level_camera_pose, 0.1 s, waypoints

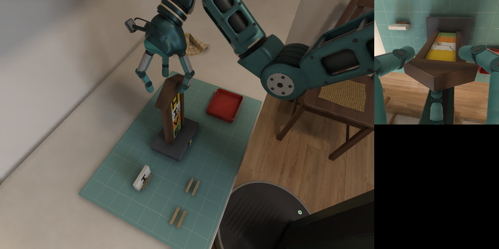R -54 385 391, -7 98 -16, 82 15 55, 71, tips 0 -43 153, 38 22 153, -38 22 153. Camera 664, 0 83 56, 100 -1 0
R487596348493598484582515555071t500500500i500500500m500500500

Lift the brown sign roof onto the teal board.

R487597348492599485582515556066t500503500i498498500m502498500
